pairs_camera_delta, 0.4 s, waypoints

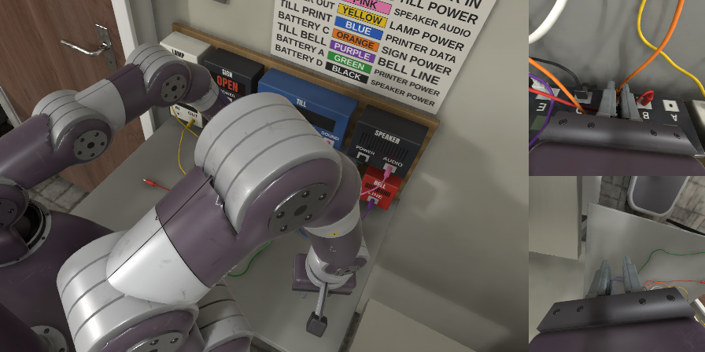R 90 208 727, -5 51 86, -100 -9 -1, 24. L -51 -73 1147, 12 23 97, -87 -44 22, 11. Base. Camera 896, 6 -63 -78

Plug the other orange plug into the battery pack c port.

R: position x=+0 y=+0 z=+0 | L: position x=+0 y=+0 z=-1 rotation rx=+0.0 ry=-0.1 rz=+0.0 grip=+14 | base forward=+0 left=+0 turn_left=+0.0
